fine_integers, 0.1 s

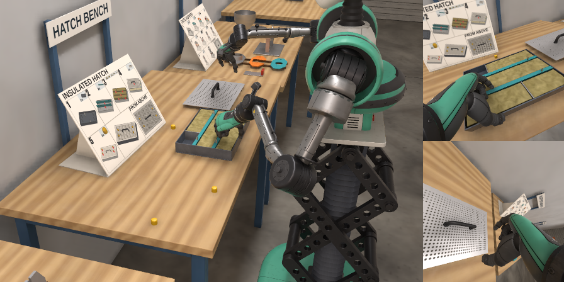R 491 -474 137, -14 -35 -92, 85 -52 7, 44, tips 15 6 125, 15 87 125, 6 44 74, -10 40 66, -22 39 59. L 378 -20 57, -1 -42 -91, -100 3 0, 44, tips 15 -6 124, 15 -87 126, 6 -43 74, -10 -41 65, -22 -40 58. Base. Camera 61 1415 831, 22 -85 -48, -96 -26 1
49095,-47374,13734,25077,13802,-4385,4436,1461,613,12479,1471,8731,12549,604,4366,7393,-989,4039,6591,-2161,3906,5924,37831,-2029,5675,19523,-20087,4248,4435,1488,-609,12421,1529,-8739,12575,607,-4350,7379,-988,-4125,6511,-2180,-3970,5807,0,0,0

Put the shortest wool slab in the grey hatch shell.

49095,-47378,13732,25077,13802,-4386,4458,1458,623,12480,1472,8768,12550,606,4367,7403,-991,4044,6594,-2140,3900,5926,37838,-2034,6326,19522,-20085,4248,4403,1489,-535,12421,1533,-8760,12575,609,-4352,7392,-989,-4030,6552,-2163,-3974,5810,-2,4,-1
